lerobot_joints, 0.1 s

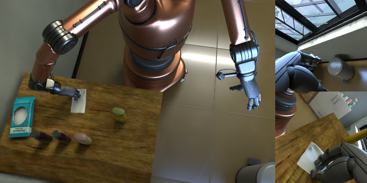R joints 80 65 -20 68 -134 -71 12, 89 -580 12, 3 4 -100, 67 74 5, 9, tips 13 29 103, 18 51 105, 3 51 105, -10 48 102. L joints -48 62 -39 79 -4 21 32, 607 -62 292, 0 0 -100, -100 0 0, 81, tips 13 10 103, 18 -89 104, 3 -89 105, -11 -90 102. Torso joints 194. Camera 628 -536 1131, -30 19 -93, 58 81 -2
{"right_j1.pos": 80.3, "right_j2.pos": 64.7, "right_j3.pos": -20.0, "right_j4.pos": 67.5, "right_j5.pos": -133.7, "right_j6.pos": -70.7, "right_j7.pos": 12.3, "right_grip.pos": 11, "right_thumb_x.pos": 13.4, "right_thumb_y.pos": 29.4, "right_thumb_z.pos": 103.2, "right_index_x.pos": 17.5, "right_index_y.pos": 51.0, "right_index_z.pos": 104.7, "right_middle_x.pos": 3.3, "right_middle_y.pos": 51.3, "right_middle_z.pos": 104.6, "right_ring_x.pos": -10.4, "right_ring_y.pos": 47.7, "right_ring_z.pos": 102.5, "left_j1.pos": -48.3, "left_j2.pos": 62.4, "left_j3.pos": -38.6, "left_j4.pos": 79.3, "left_j5.pos": -3.6, "left_j6.pos": 20.8, "left_j7.pos": 31.6, "left_grip.pos": 100, "left_thumb_x.pos": 12.6, "left_thumb_y.pos": 10.3, "left_thumb_z.pos": 103.3, "left_index_x.pos": 17.8, "left_index_y.pos": -89.0, "left_index_z.pos": 104.3, "left_middle_x.pos": 3.4, "left_middle_y.pos": -89.5, "left_middle_z.pos": 105.3, "left_ring_x.pos": -10.6, "left_ring_y.pos": -90.1, "left_ring_z.pos": 102.1, "t1.pos": 194.2}

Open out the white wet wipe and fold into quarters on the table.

{"right_j1.pos": 79.4, "right_j2.pos": 64.0, "right_j3.pos": -20.2, "right_j4.pos": 69.6, "right_j5.pos": -133.4, "right_j6.pos": -68.6, "right_j7.pos": 11.8, "right_grip.pos": 20, "right_thumb_x.pos": 12.4, "right_thumb_y.pos": 23.4, "right_thumb_z.pos": 104.2, "right_index_x.pos": 17.5, "right_index_y.pos": 54.9, "right_index_z.pos": 104.7, "right_middle_x.pos": 3.3, "right_middle_y.pos": 55.3, "right_middle_z.pos": 104.6, "right_ring_x.pos": -10.4, "right_ring_y.pos": 54.7, "right_ring_z.pos": 102.5, "left_j1.pos": -48.3, "left_j2.pos": 62.5, "left_j3.pos": -38.6, "left_j4.pos": 79.2, "left_j5.pos": -3.6, "left_j6.pos": 20.9, "left_j7.pos": 31.6, "left_grip.pos": 100, "left_thumb_x.pos": 12.6, "left_thumb_y.pos": 10.3, "left_thumb_z.pos": 103.3, "left_index_x.pos": 17.8, "left_index_y.pos": -89.0, "left_index_z.pos": 104.3, "left_middle_x.pos": 3.4, "left_middle_y.pos": -89.5, "left_middle_z.pos": 105.3, "left_ring_x.pos": -10.6, "left_ring_y.pos": -90.1, "left_ring_z.pos": 102.1, "t1.pos": 194.0}
